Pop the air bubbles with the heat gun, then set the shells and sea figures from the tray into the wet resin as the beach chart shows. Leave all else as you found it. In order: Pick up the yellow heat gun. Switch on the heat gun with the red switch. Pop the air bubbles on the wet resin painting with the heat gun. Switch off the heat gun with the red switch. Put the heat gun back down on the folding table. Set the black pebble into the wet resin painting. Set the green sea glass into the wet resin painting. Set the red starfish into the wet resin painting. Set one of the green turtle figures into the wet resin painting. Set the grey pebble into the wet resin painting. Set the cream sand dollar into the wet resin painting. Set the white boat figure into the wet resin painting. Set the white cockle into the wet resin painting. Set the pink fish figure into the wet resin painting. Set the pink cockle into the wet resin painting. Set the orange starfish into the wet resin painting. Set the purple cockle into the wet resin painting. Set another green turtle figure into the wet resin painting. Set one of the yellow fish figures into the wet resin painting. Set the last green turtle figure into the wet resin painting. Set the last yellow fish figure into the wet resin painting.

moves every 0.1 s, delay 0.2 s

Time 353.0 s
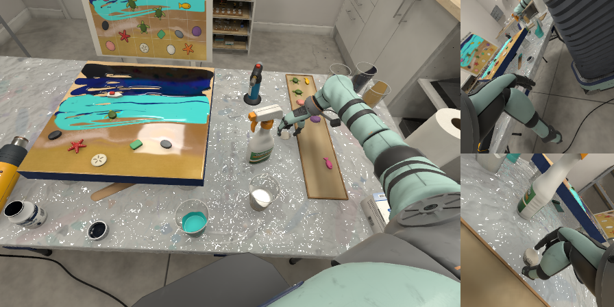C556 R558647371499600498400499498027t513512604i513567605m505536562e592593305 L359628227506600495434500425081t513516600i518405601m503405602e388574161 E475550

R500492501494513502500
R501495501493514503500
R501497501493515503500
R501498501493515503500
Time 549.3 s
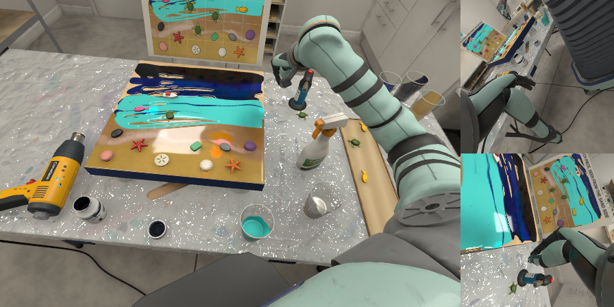C556 R542600377523596513451500587000t513535605i514546606m506536562e596586308 L359628227506600495434500425081t513516600i518405601m503405602e388574161 E475550

Ri501494498 B476460491
Rt500507498m500500497 B475457489
Rm500500497 B476459490
R496499501500500500500 B480466492
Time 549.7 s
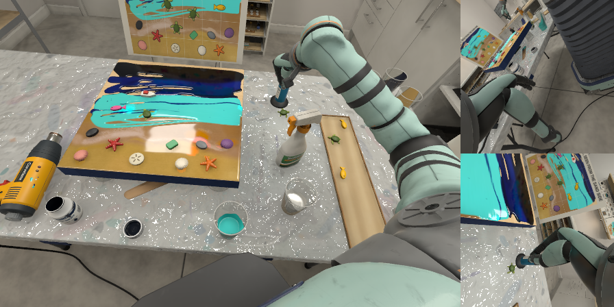C556 R543600377523596514451499587000t513536605i514544606m506537559e595586308 L360627227505600495434500425081t513516600i518405601m503405602e388573161 E475550

Rt501507498m500500498 B488479495
R494497499m500500498
hold
hold
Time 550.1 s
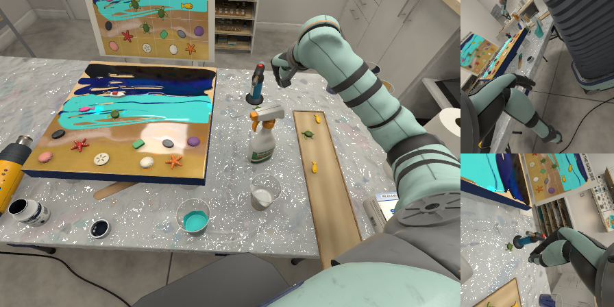C556 R541600377522597514451499587000t512536605i514544606m506537557e592586308 L358626227505600495434499425081t513516600i518405601m503405602e385574162 E475550

hold
hold
hold
hold
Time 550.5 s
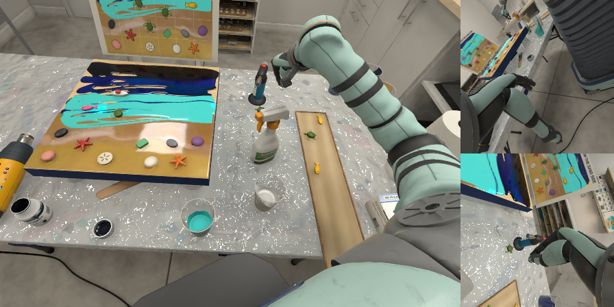C556 R542600377523596514451500587000t512536605i514545606m506537556e596586308 L359628227506600495434500425081t513516600i518405601m503405602e388574161 E475550

hold
hold
hold
hold
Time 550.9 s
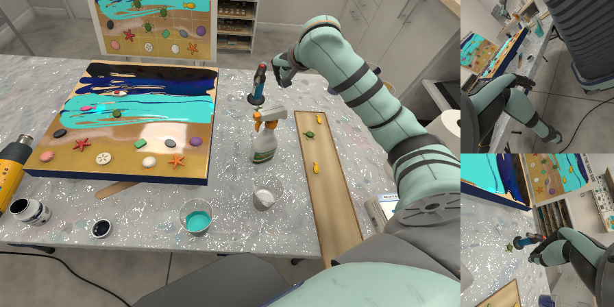C556 R542600377523596513451500587000t512536605i514545606m506537556e596586308 L359627227506600495434500425081t513516600i518405601m503405602e388574161 E475550

Rt501506498
Rt501500500i500502501m500500501
Rt500484502i499515502m500500502
Rt499471502i498534500m500500505
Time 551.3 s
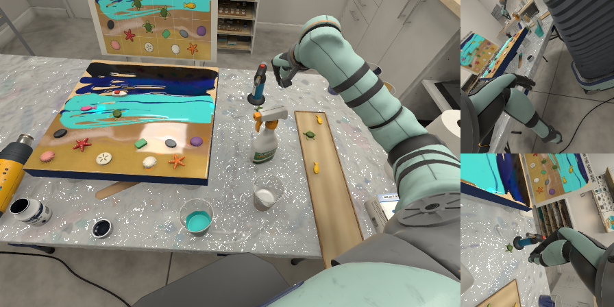C556 R542600377523596514451499587000t513536605i514546606m506537556e596586308 L359627227506600495434500425081t513516600i518405601m503405602e388574161 E475550

Rt500461499i499537498m499500505
Rt501468497i500528497m499500504
Rt501478496i501517496
Ri500509497m500500501
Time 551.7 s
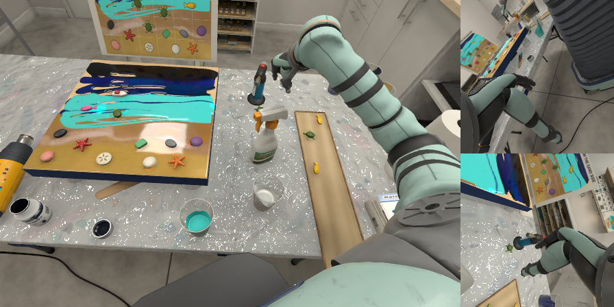C556 R542600377523596514451500587039t512505606i512577607m505536561e596586308 L359627227506600495434500425081t513516600i518405601m503405602e388574161 E475550

hold
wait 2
Ri500503499
hold
hold
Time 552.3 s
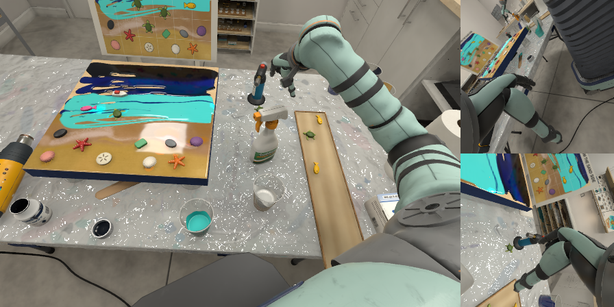C556 R542600377523596514451500587060t513489603i513587604m505536562e596586308 L359627227506600495434500425081t513516600i518405601m503405602e388574161 E475550

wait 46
R503501500500499501500
R505504502
R507507504499498501500
R510510505498496502500
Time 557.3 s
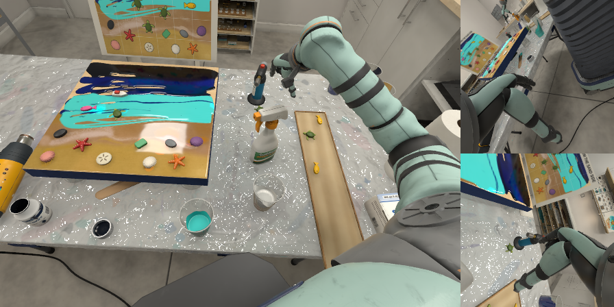C556 R543601377522597514450499587060t513489603i513588604m505536562e596586307 L359627227506600495434500425081t513516600i518405601m503405602e388574161 E475550

R513513507498495503500
R515515509498495504500
R515517510498495504500
R515518510498494504500
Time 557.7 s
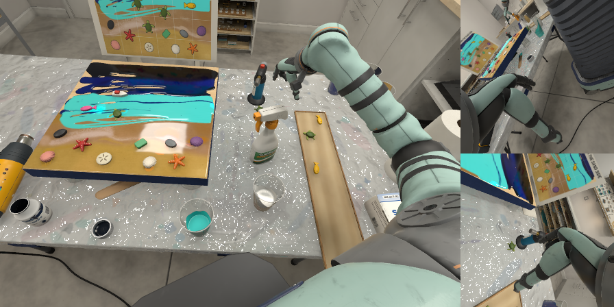C556 R547606380518598512445500583060t513489603i513588604m505536562e598587305 L359627227506600495434500425081t513516600i518405601m503405602e388574161 E475550

R514520509498494504500
R511522508498496503500
R506524506498497503500
R501525504498497503500
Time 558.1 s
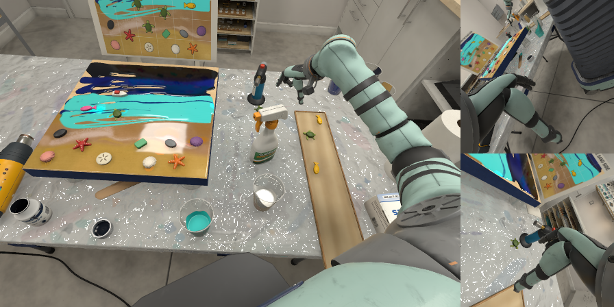C556 R553617385510599509437500578060t513489603i513588604m505536562e598590302 L359627227506600495434500425081t513516600i518405601m503405602e388574161 E475550

R499525502498498503500
R498525501498498502500
R497525502498498502500
R496526503498499503500e486512500
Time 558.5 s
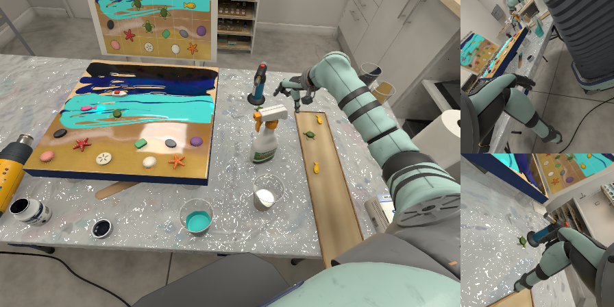C556 R553629387506600506434500575060t513489603i513588604m505536562e594594302 L359627227506600495434500425081t513516600i518405601m503405602e388574161 E475550

R495524504498499503500
R493521505498499502500
R492516505499500502500
R493512505
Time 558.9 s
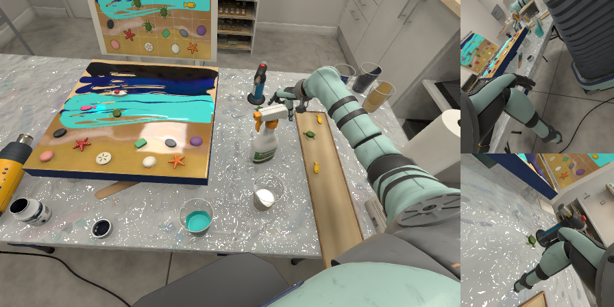C556 R551639388502600502433500574060t513489603i513588604m505536562e590597302 L359627227506600495434500425081t513516600i518405601m503405602e388574161 E475550

R495508504499500501500
R496504503
R498501501
hold
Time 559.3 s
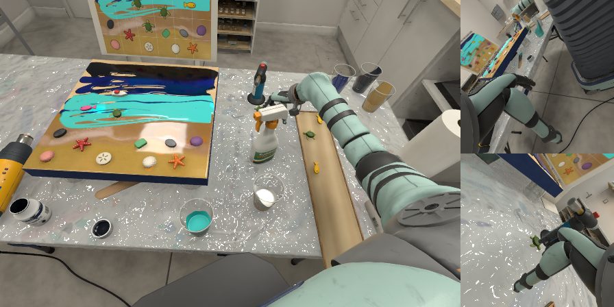C556 R547644391500600500433499574060t513489603i513588604m505536562e585599305 L359627227506600495434500425081t513516600i518405601m503405602e388574161 E475550

hold
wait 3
R502499500
hold
hold
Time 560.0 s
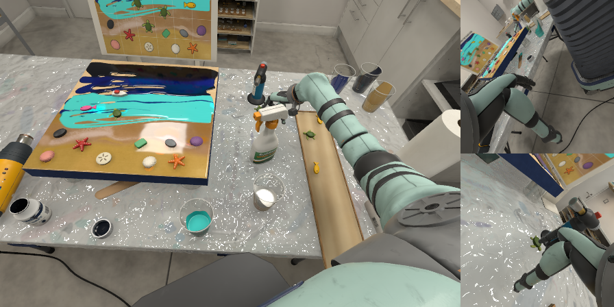C556 R547645391500600501433499574060t513489603i513588604m505536562e584599305 L359627227506600495434500425081t513516600i518405601m503405602e388574161 E475550

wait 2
R500499499
R498499501
R497499502
R497499503
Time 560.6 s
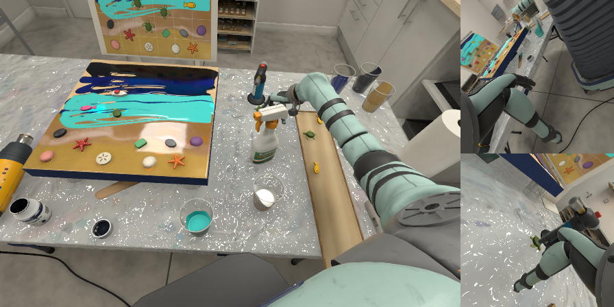C556 R547645391500600501433499574060t513489603i513588604m505536562e583599306 L359627227506600495434500425081t513516600i518405601m503405602e388574161 E475550

R497500503
R497500502
R496499502
R496498503
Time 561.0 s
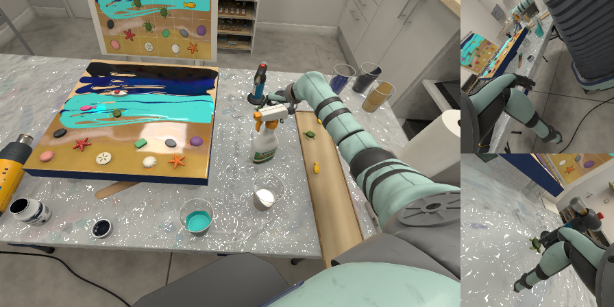C556 R546645393500600500433500574060t513489603i513588604m505536562e582598307 L359627227506600495434500425081t513516600i518405601m503405602e388574161 E475550

R496499503
R496500502
R496499503
R497499503
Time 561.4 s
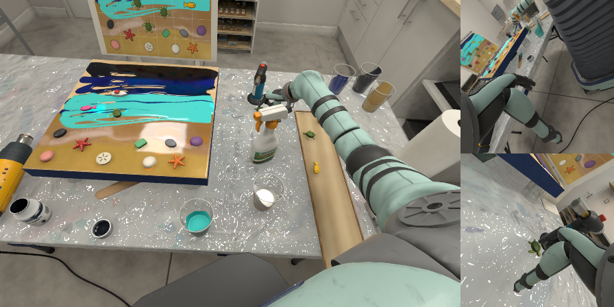C556 R543646394500600500433500574060t513489603i513588604m505536562e580598308 L359627227506600495434500425081t513516600i518405601m503405602e388574161 E475550

R497499502
R497499503
R497499503
hold
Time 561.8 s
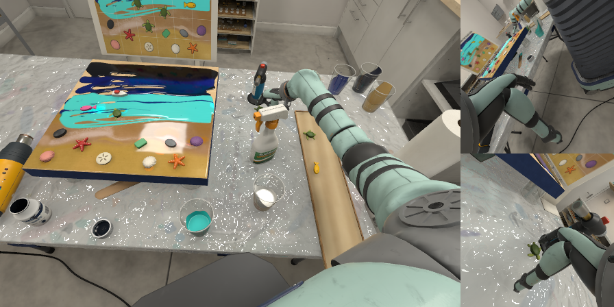C556 R541646396500600501433499574060t513489603i513588604m505536562e577597310 L359627227506600495434500425081t513516600i518405601m503405602e388574161 E475550

hold
hold
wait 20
R501500500
R502502500
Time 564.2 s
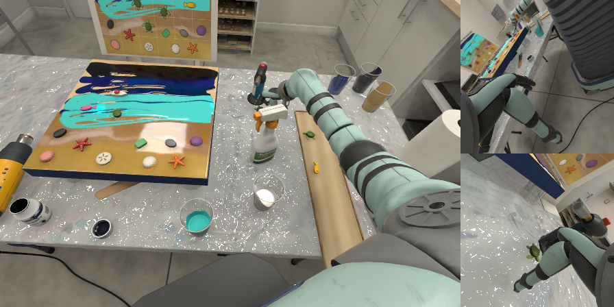C556 R541646396500600501433499574060t513489603i513588604m505536562e577597310 L359627227506600495434500425081t513516600i518405601m503405602e388574161 E475550

R502503500
R502504501
R501503500
R501502499
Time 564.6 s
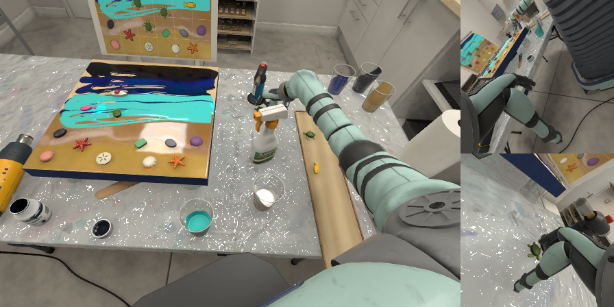C556 R541648397500600501433499574060t513489603i513588604m505536562e576597311 L359627227506600495434500425081t513516600i518405601m503405602e388574161 E475550

R501501500
R501501500
hold
R501500499
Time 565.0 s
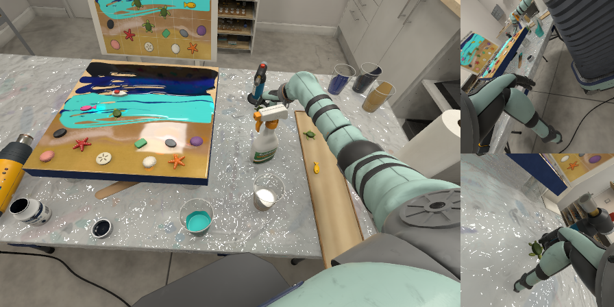C556 R541649397500600501433499574060t513489603i513588604m505536562e575597311 L359627227506600495434500425081t513516600i518405601m503405602e388574161 E475550

hold
R500500500
hold
hold
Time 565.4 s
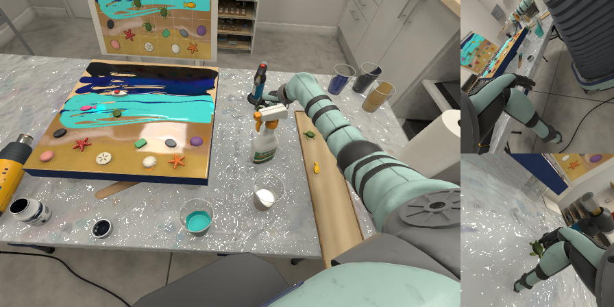C556 R542649397500600501433499574060t513489603i513588604m505536562e575597311 L359627227506600495434500425081t513516600i518405601m503405602e388574161 E475550

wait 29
R502498498
R504498497500499500500
R505499496
R506499495500498500500
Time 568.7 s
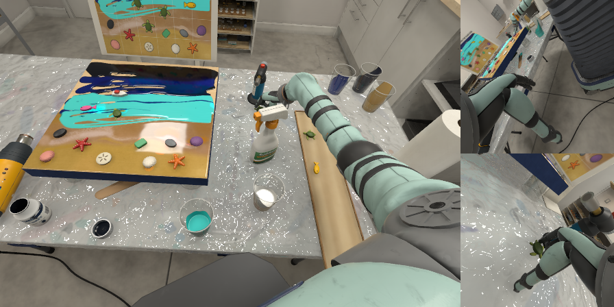C556 R542650396500600501433500574060t513489603i513588604m505536562e575597311 L359627227506600495434500425081t513516600i518405601m503405602e388574161 E475550

R507499495500497500500
R507498495
R507498495500498500500
R507499495500498500500
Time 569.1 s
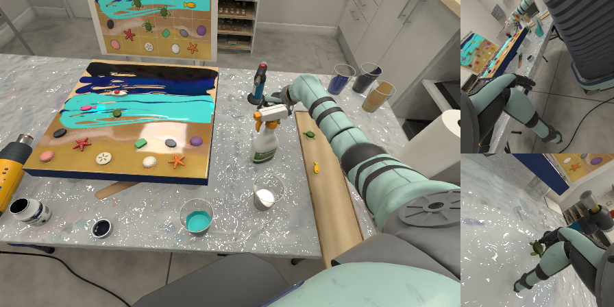C556 R545649394500600501431500572060t513489603i513588604m505536562e578598309 L359627227506600495434500425081t513516600i518405601m503405602e388574161 E475550

R505499497
R502498499500499500500
hold
hold
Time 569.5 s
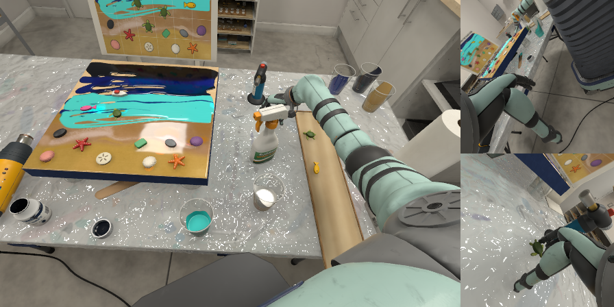C556 R546649393500600501429500570060t513489603i513588604m505536562e579598308 L359627227506600495434500425081t513516600i518405601m503405602e388574161 E475550

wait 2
Rt500502501i500499500
R502499499t500509500i500494501
R504499498500499500500t500513496i500489494
R505498497t500512494i500490491
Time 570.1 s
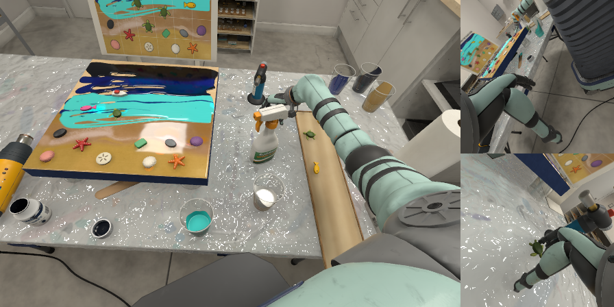C556 R546649393500600501429500570056t513491604i513584606m505536562e580598308 L359627227506600495434500425081t513516600i518405601m503405602e388574161 E475550

R506498496500498500500i500493488
R507499495500498501500t500502493i500499494
R507499496500498501500i500497494
R506498496500498500500t499495489
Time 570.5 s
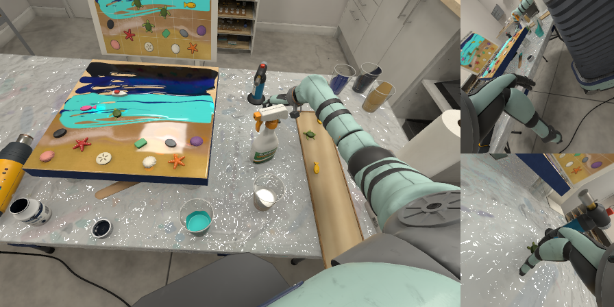C556 R548649392500600501427500568031t517510604i513572596m505536562e581598308 L359627227506600495434500425081t513516600i518405601m503405602e388574161 E475550

R506498496500498500500t499496491
R506498495500498500500t500501493
R506499495500498500500t500502499i500498499
R506499496500498500500t500501498i500501500
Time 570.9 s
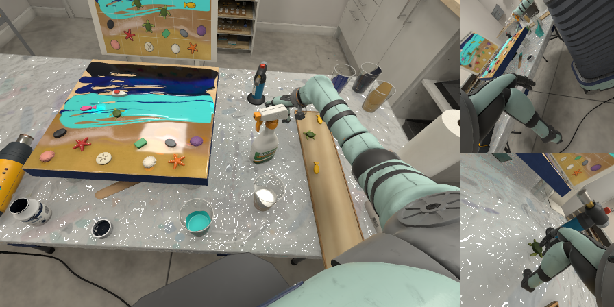C556 R551649391500600501425499566034t513506595i513569592m505536562e583598306 L359627227506600495434500425081t513516600i518405601m503405602e388574161 E475550

R506498496500498500500t500501498i500501500
R505498497500498500500
R504499498
R502500498500499500500
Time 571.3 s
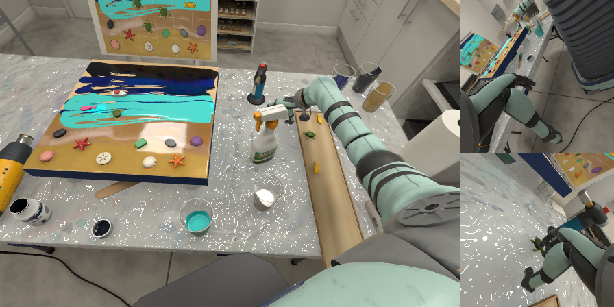C556 R553649389500600501423499564032t513509592i513570591m505536562e585598305 L359627227506600495434500425081t513516600i518405601m503405602e388574161 E475550

hold
hold
hold
R499498501500502500500t500505499i500495500
R498498502500503500500
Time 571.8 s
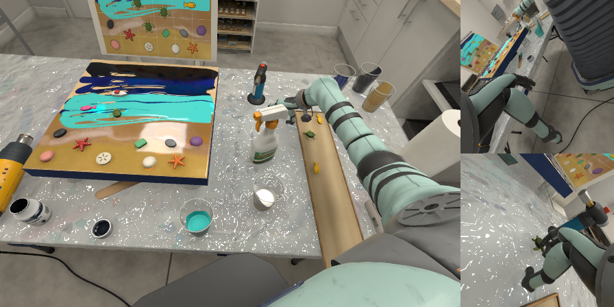C556 R554649389500600501422500563032t513509591i513570591m505536562e585598305 L359627227506600495434500425081t513516600i518405601m503405602e388574161 E475550

R496498503500504500500i500495500
R494498505500506501500i500499500
R493499506500508501500t500503500i500498500m500500498
R492499506500508500500t500501500i500499500m500500501
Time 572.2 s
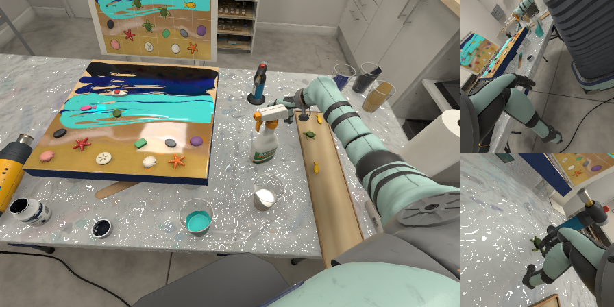C556 R552649390500600500426500567025t513513590i513565591m505536562e584598306 L359627227506600495434500425081t513516600i518405601m503405602e388574161 E475550

R492498506501508500500i500497499m500500499
R492498505501508500500i500499500m500500501
R492499505500508500500i500498500
R492499506500507500500t500502500i500497500m500500498
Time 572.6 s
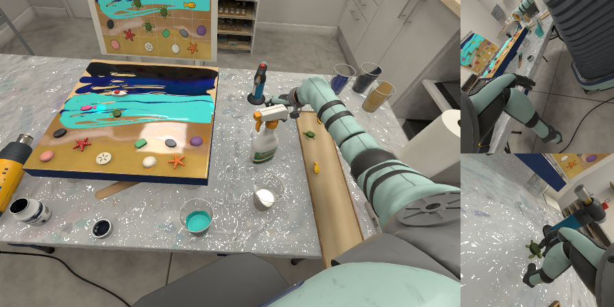C556 R549649393500600501435499576022t513515590i514563591m505536562e581599306 L359627227506600495434500425081t513516600i518405601m503405602e388574161 E475550

R493499506500506500500t501501500i500501500m500500501
R494500504500505500500m500500501
R495501503500504500500i500502500
R497500502
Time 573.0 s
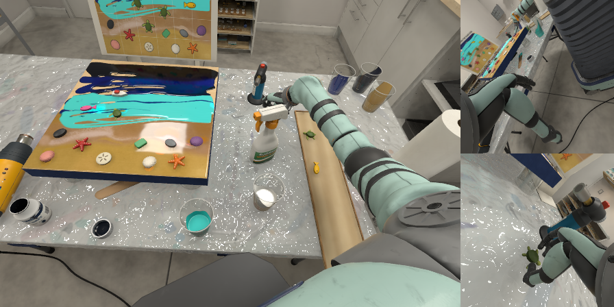C556 R545649395500600500442500582020t513516590i514561591m505536561e579599308 L359627227506600495434500425081t513516600i518405601m503405602e388574161 E475550

R499499501501501500500
hold
hold
hold
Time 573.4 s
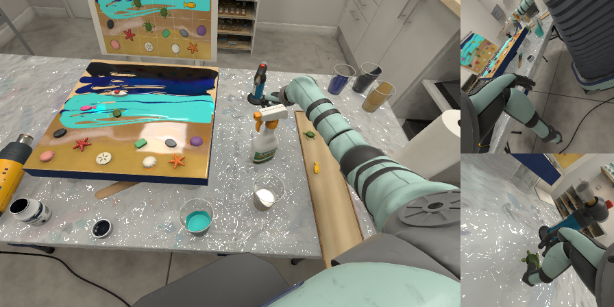C556 R544650397500600501446499584021t514516590i514563591m505536563e577599308 L359627227506600495434500425081t513516600i518405601m503405602e388574161 E475550

R501500499
R502501499
R502502499
R502503500
R502503500
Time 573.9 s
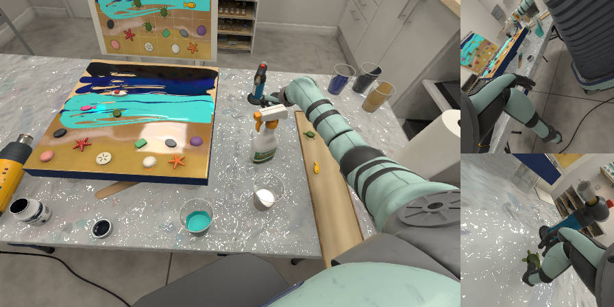C556 R544651397500600501446499584021t514516590i514563591m505536563e577599308 L359627227506600495434500425081t513516600i518405601m503405602e388574161 E475550

R501503499
R500502499
R501502499
R501501499
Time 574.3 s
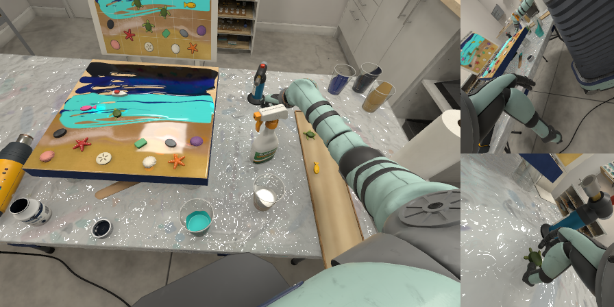C556 R544653397500600501446499584021t514516590i514563591m505536563e576599308 L359627227506600495434500425081t513516600i518405601m503405602e388574161 E475550

R501501499
hold
hold
Ri500500501
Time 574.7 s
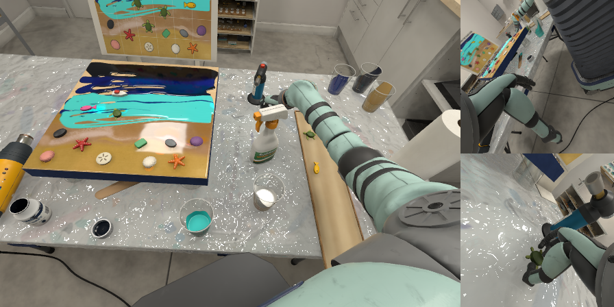C556 R544653397500600501446499584021t514516590i514563591m505536563e576599308 L359627227506600495434500425081t513516600i518405601m503405602e388574161 E475550

hold
Rt499500500
Ri499500501
hold
Rt501505500i501495500
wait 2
Ri500496500
Ri500496501
Rt500502500i500496501
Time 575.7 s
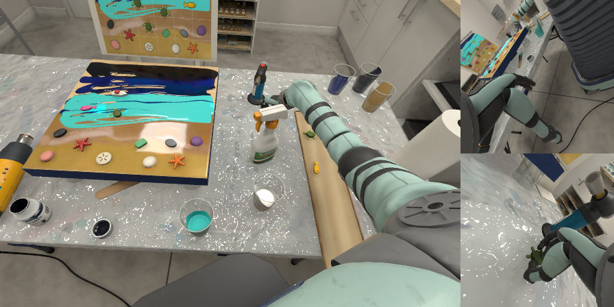C556 R544653397500600501446499584014t514520590i514559591m505536563e576599308 L359627227506600495434500425081t513516600i518405601m503405602e388574161 E475550

Rt500503501i500496501
Rt500503500i500495500
R501500499t500499500i500499500
Rt500501499i500498499m500500498
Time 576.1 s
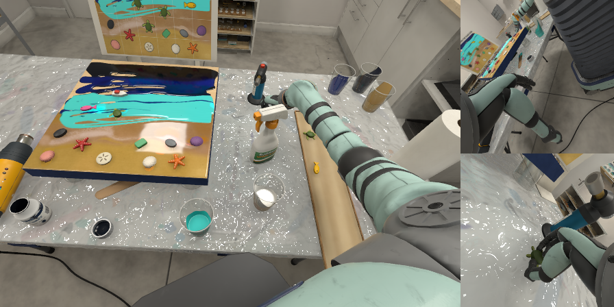C556 R544653397500600501446499584010t514522591i515554592m505536562e576599308 L359627227506600495434500425081t513516600i518405601m503405602e388574161 E475550

Rm500500497
Rt500503499
Ri500498500m500500497
hold
R501498500m500500498
R501497500
R501496499
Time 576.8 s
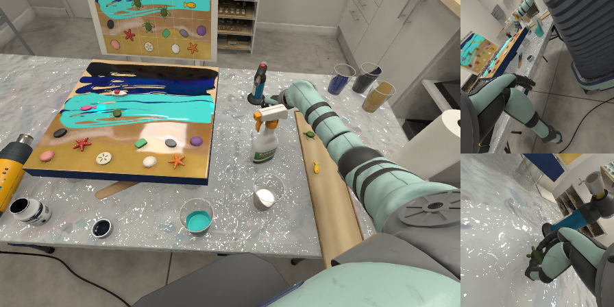C556 R544653397500600501446499584009t514523590i515554591m505536558e576599308 L359627227506600495434500425081t513516600i518405601m503405602e388574161 E475550

R501495499
R500494499
R500495500
R501497500
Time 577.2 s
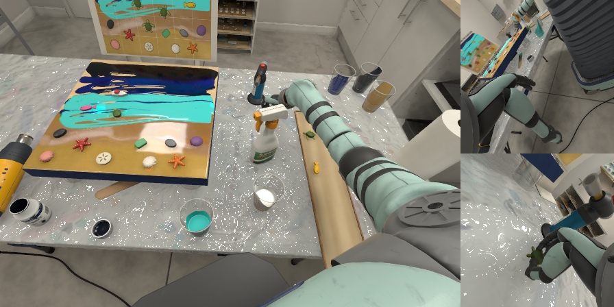C556 R544652396500600501446499584009t514524590i515554592m505536557e577599308 L359627227506600495434500425081t513516600i518405601m503405602e388573161 E475550

hold
hold
R501497499
R502495498500499500500
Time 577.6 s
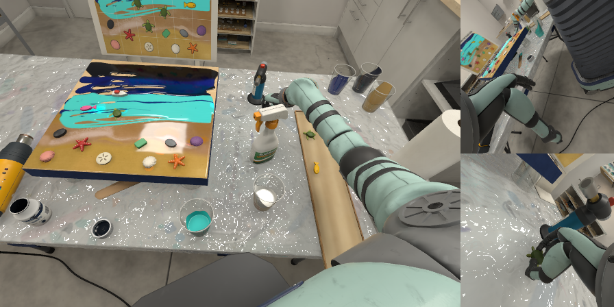C556 R544651397500600501446499584009t514524590i515554592m505536557e577599308 L359627227506600495434500425081t513516600i518405601m503405602e388574161 E475550

R503492498
R504490498500498500500
R505489497499497500500
R505487497
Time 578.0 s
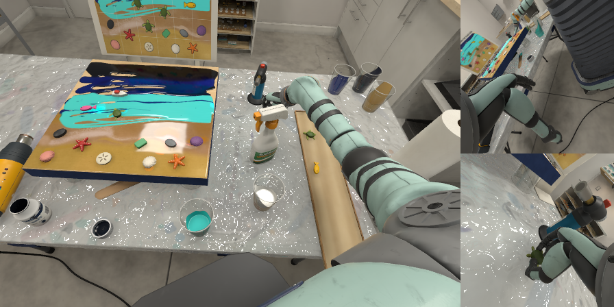C556 R545649396500600501444499583009t514524590i515554592m505536557e579599308 L359627227506600495434500425081t513516600i518405601m503405602e388574161 E475550

R504484497500498500500
R503484497
R503484498500499500500
R502483499500499500500
